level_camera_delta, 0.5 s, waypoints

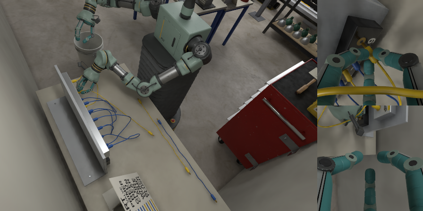R -286 725 848, -22 65 -72, -91 -40 -8, 26, tips 0 -21 147, 18 11 146, -18 11 146. L -269 928 655, -51 71 -49, -23 44 87, 10, tips 0 14 147, 9 -5 146, -12 -9 148. Base. Camera 1018, 17 83 54, 98 -20 0

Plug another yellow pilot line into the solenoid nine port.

R500500500500500500501t500500500i500500500m500500500 L496501496500500500496t500497499i500500500m502503499 B500500500
